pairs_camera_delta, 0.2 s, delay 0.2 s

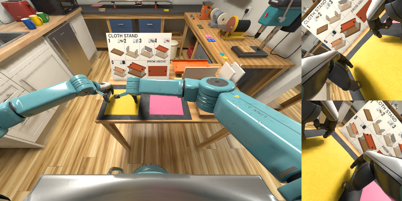R -90 -19 625, 0 61 79, -10 -79 60, 33, tips 15 13 125, 15 79 126, 6 43 74. L -252 -24 629, 0 61 80, -14 79 -60, 33, tips 15 -14 124, 15 -80 126, 6 -43 75. Base. Head 0 53. Camera 519, 0 -60 -80

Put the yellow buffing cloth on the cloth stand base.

R: position x=+0 y=+5 z=+6 rotation rx=+0.2 ry=-0.1 rz=+0.1 grip=-5 thumb thumb_x=+0 thumb_y=+2 thumb_z=+0 index index_x=+0 index_y=-1 index_z=+0 middle middle_x=+1 middle_y=+0 middle_z=+0 | L: position x=+1 y=+4 z=+6 rotation rx=+0.2 ry=+0.0 rz=+0.0 grip=-3 thumb thumb_x=+0 thumb_y=-2 thumb_z=+0 index index_x=+0 index_y=+2 index_z=+0 middle middle_x=+0 middle_y=+0 middle_z=-1
